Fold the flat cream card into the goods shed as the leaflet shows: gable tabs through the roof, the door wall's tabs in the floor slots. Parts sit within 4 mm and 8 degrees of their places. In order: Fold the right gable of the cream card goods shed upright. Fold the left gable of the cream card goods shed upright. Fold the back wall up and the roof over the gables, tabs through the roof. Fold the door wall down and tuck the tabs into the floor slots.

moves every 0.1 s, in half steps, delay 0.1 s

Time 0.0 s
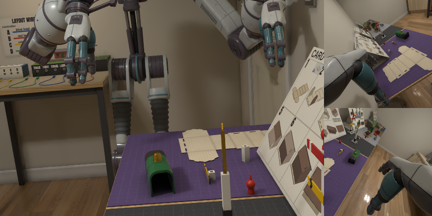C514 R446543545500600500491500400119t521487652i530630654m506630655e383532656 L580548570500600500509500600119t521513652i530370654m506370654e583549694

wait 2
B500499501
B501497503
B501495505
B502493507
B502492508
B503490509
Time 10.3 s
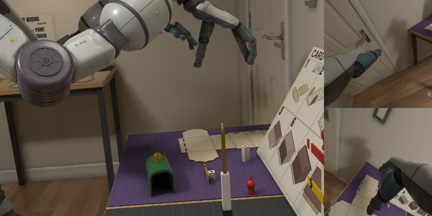C514 R542543552500600500600500501119t521487652i530630654m506630655e437532479 L504547683500600500400500499006t572383605i539339636m507374655e381549675

Lt481513505i500513506
Lt490505502i500506502
Lt497503500m500500492
Lt500502501m500499494
Ri499500500m500494500 Lt501502500
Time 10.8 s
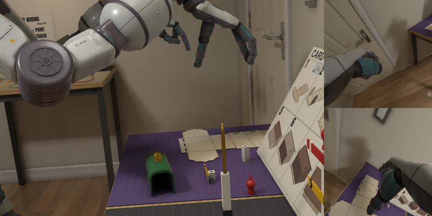C514 R542543552500600500600500501119t521487652i530630654m506630655e437532479 L504547683500600500400500499000t544402617i540364649m508451585e381549675

Ri496500500m500465495 Lm500500498
Ri493500499m501435470
Ri493500499m502436449 Lt499500500
Rm503461446
Rm502486466
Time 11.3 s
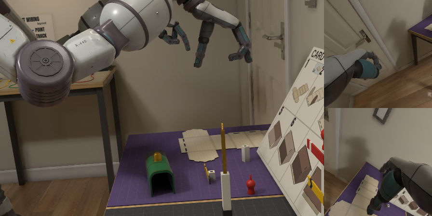C514 R542543552500600500600500501091t521486652i524629653m507568627e437532479 L504547683500600500400500499000t545404617i540364649m508450580e381549675

hold
Rm500499496
hold
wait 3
R499506499 L499502496500502500500
R487538490500494500500 L493518470499510496500
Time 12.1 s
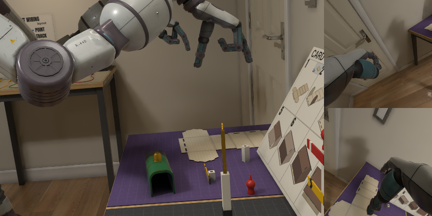C514 R542543552500600500600500501085t521486652i522629653m508555593e437532479 L504547683500600500400500499000t544404617i540364649m508450580e381549675

R473574482500488500500 L485534442497520494500
R462594473500486500500 L479546422496524493500
R463590472501486499500 L481540418497526492500
R466590472500486500500 L481542418497526492500
R468598476501486501500e449530457 L479544419496526493500
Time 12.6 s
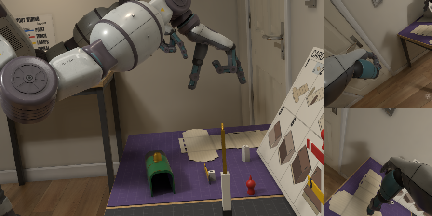C514 R536560547500600500600500510085t521486652i522629653m508555593e427540471 L501555669505600498401505515000t544404617i540364649m508450580e373554670

R475600480501486501500 L482546419496526493500
R483604480500488500500 L485542419494526491500e470526467
R496606487 L486544421494526491500e473524467
R506600492 L486542426496524493500e475520472
R508562497 L492526455497516494500
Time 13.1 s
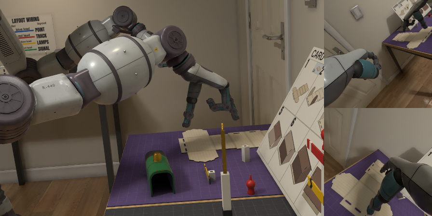C514 R530586542500600500598500520085t521486652i522629653m508555593e417547464 L496566648511599493408513537000t544404617i540364649m508450580e365561663

R506522500501500499500 L497510483
hold
hold
L500502500
hold
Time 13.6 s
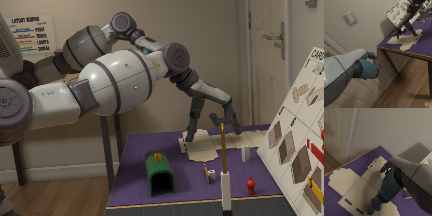C514 R531593542500600500598500520085t521486652i522629653m508555593e415548466 L495569642513599491411516543000t544404617i540364649m508450580e362562661

R500500500
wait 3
R499510499 L493518467500510497500
R499518499 L489534435497520494500
R497526497 L486546415497526492500
R499520499500498500500 L490540419497526492500e487514473
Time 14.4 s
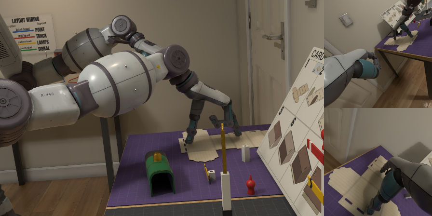C514 R531595542500600500598500520085t521486652i522629653m508555593e414549466 L494573636514599490414517549000t544404617i540364649m508450580e361563660

R497512511500492500500 L490542417497526492500e489514472
R497510525500486500500 L490546417496526493500e492514472
R497510545500478500500 L500556421496522493500e500514472
R497508559500472500500 L517560429496518493500e513514468
R498508566500468500500t504503501 L540568444497512497500e531512463
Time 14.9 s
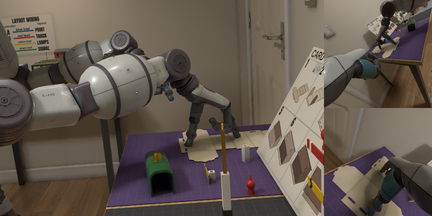C514 R531597544500600500596500526087t519485651i521630652m508555593e416548467 L492583616517597485427523565000t544404617i540364649m508450580e358566653

R497506565500470500500i502498501 L554568458
R497506554501474501500t505504502 L541546476
R497506542501480501500t504504502i502498501 L517518492
R498504524503488500500t505506503 L501498501500500497500
R497504511t504507502
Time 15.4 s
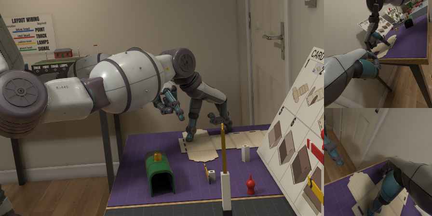C514 R531597558500600499587501549089t520483650i521629653m508555593e422545472 L500598605517597482432525569000t544404617i540364649m508450580e365568646

hold
Rt504506502
R501506501i500498500 L503500500
Rt503506502
Ri500497501
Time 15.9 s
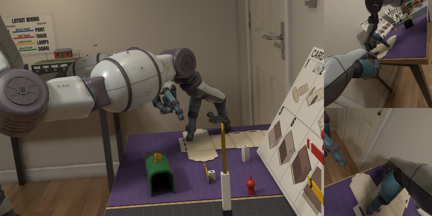C514 R530597560499600500585501552086t522485651i522629653m508555593e422545472 L500597605519597482433526569000t544404617i540364649m508450580e365568646

Ri500495502
Ri500493502
Rt502506502
Ri500494501
R497492494501498496500t499510502i499492502
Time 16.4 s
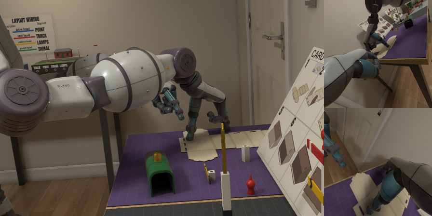C514 R530597561499600500585501552082t523486652i522624654m508555593e422545472 L500597605519597482433526569000t544404617i540364649m508450580e365568646

R492456480506490492500t499512502i499491501
R489430460510482487500t499513501i500491500
R486436438514474486500t499510499i500492499
R479466422517468489500t499509499i500492499 L510496487
R476482414518466490500t500509499i500491497 L537486458503506503500
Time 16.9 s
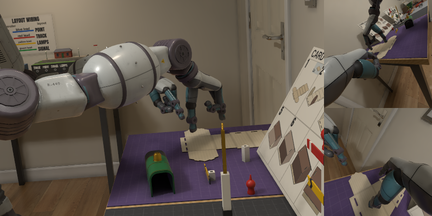C514 R528586554507600505579491561061t522501654i522612655m508555593e419543460 L500597605519597482433526569000t544404617i540364649m508450580e365568646

R481480412520466489500t500508499i501490492 L565472430506510506500
R485482411520466489500t501509494i502490487 L578466417507512507500
R483486409518466490500t502511486i503490484 L574472415507510507500e602482452
R479484411517466489500t502511482i501497492 L567476411507508504500
R476480408517468489500t501505490i501497494 L558482405504506504500
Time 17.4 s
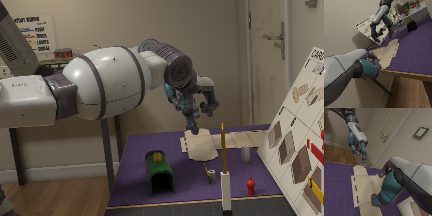C514 R523582533513596523556474579037t523517648i524595641m508555593e409537437 L514591589513598485437520575000t544404617i540364649m508450580e386565639

R476480408518466490500t500504492i500498497 L556490403504504501500e572478454
R482484422517470492500t500502499i500497499m500500499 L553498400503502500500e569470471
R492490455t500499500i500500499m501500500 L553500397503502500500e575462488
R496498487503494500500t500501499i500499500m501500500 L553502397501502501500e578456488
R500502503t500504500i501495498m500500499 L551506401501502501500e581450490
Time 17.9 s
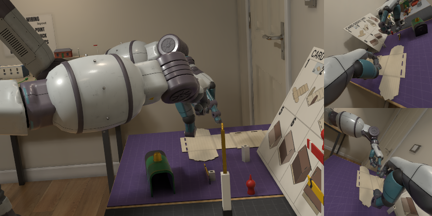C514 R518577514515591538533459585028t524524635i524591636m508555593e402535429 L528589564510599488439516578000t544404617i540364649m508450580e405558629

Rt500500499i500499500m499500500 L548514407501504501500e576448483
R500500500t500501499i500501500 L544534414e561462462
Rm500500501 L531546429499504499500e536482448
L516530459
L506506489
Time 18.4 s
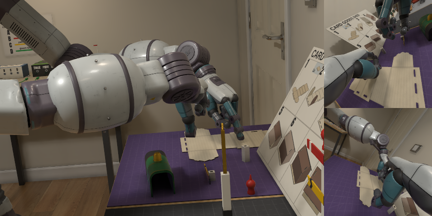C514 R518577515514591538533460585026t524525634i525590635m508555593e402535429 L540595541507599490441513580000t544404617i540364649m508450580e423547621

R499498501
hold
hold
hold
hold
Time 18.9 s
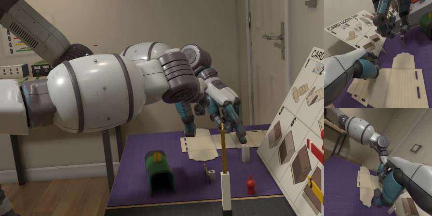C514 R518577515514591538532459585026t524526634i525591635m509555593e402535429 L540595540509599489442514580000t544404617i540364649m508450580e423547619

R501502499 L499502499
L500502500
R500500500
hold
hold
